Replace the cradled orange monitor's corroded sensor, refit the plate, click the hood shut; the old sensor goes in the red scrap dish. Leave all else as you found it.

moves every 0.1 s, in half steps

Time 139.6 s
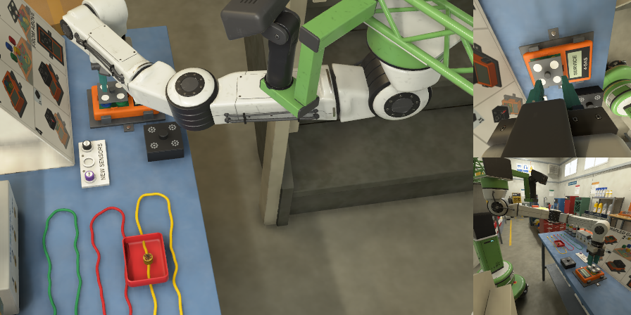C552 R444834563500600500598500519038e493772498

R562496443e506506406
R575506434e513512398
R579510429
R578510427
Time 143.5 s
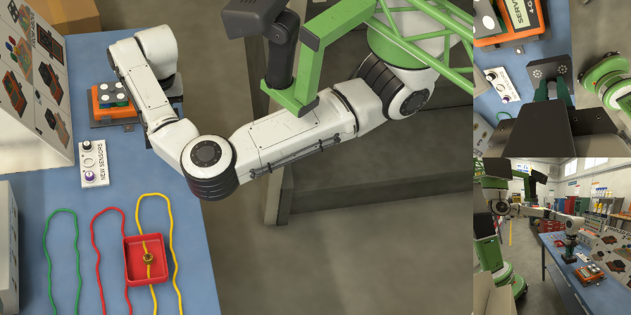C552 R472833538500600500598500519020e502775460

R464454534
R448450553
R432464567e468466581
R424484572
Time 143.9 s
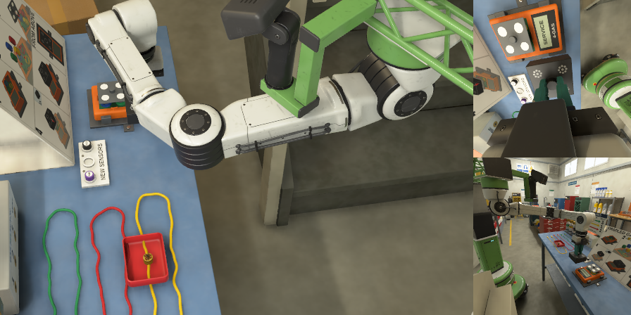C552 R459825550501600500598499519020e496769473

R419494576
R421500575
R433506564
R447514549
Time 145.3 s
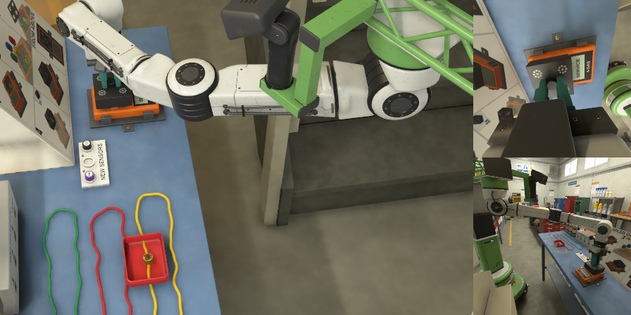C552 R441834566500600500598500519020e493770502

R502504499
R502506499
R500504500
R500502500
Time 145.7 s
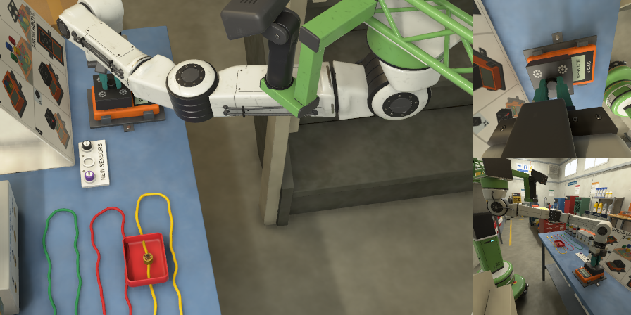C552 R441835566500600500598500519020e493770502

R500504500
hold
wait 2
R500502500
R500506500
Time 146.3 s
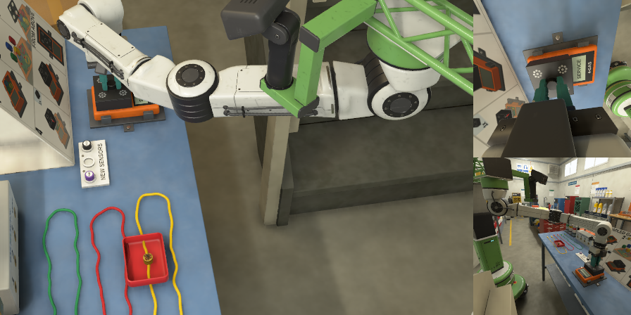C552 R441836566500600500598500519020e493771503

R500508500
R500508500
R500506500
R500502500
R500498500
R500496500
R500494500
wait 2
R500498500
R500500500500500500520
hold
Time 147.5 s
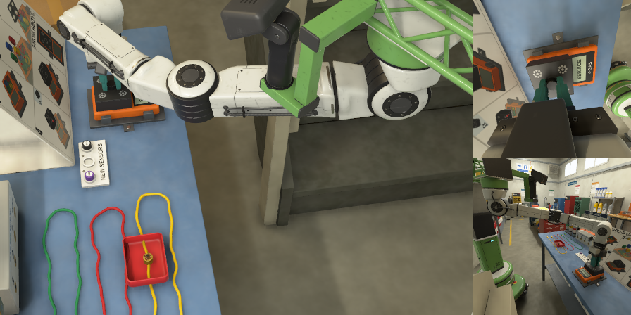C552 R441836566500600500598500519020e493771503

hold
hold
hold
hold
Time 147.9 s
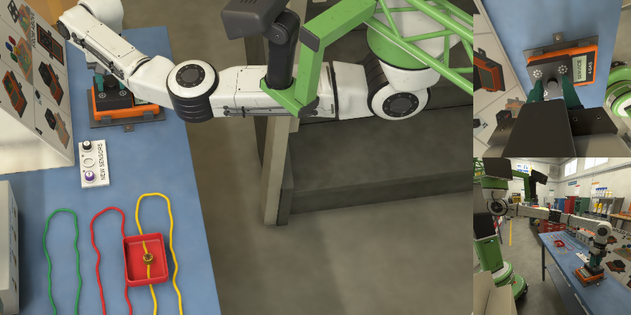C552 R441836566500600500598500519040e493771503

hold
hold
R502498499500500500540
R500486500500500500540
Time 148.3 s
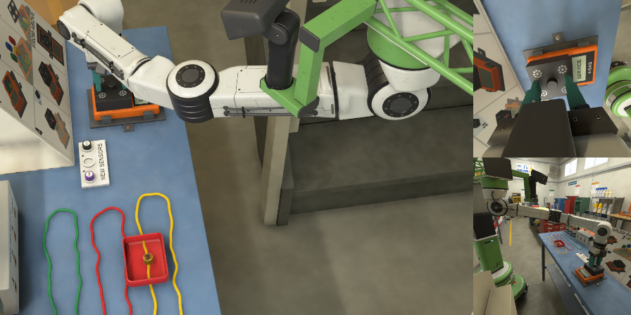C552 R441836566500600500598500519054e493771503

R500470500500500500540
R500448500500500500536
R500432500
R500440500
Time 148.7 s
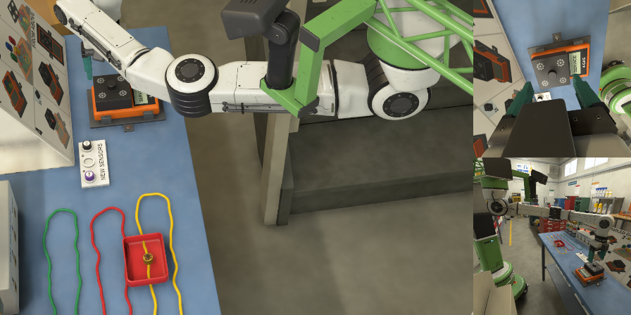C552 R441824567500600500598500519080e492766502

R502460499
R502482499
hold
hold
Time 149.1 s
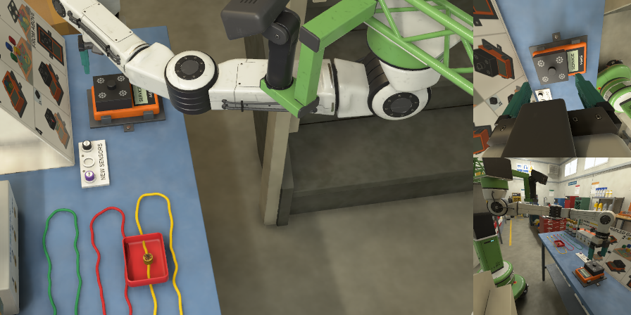C552 R441821566500600500598500519093e492764501

hold
hold
hold
R500498500
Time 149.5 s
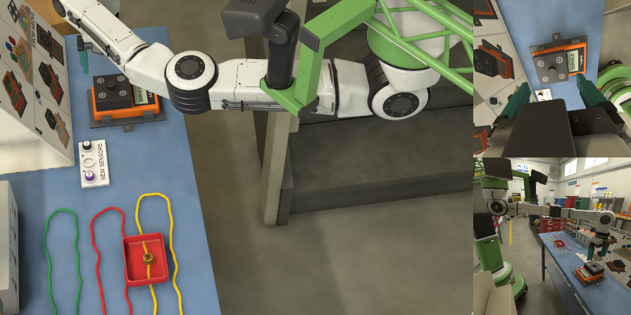C552 R441821566500600500598500519094e492764502

hold
hold
hold
hold
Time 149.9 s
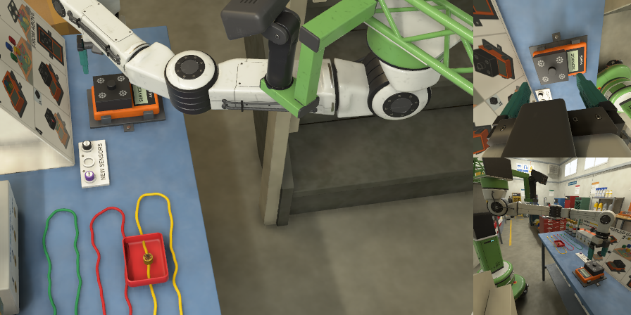C552 R441821566500600500598500519094e492764502

done
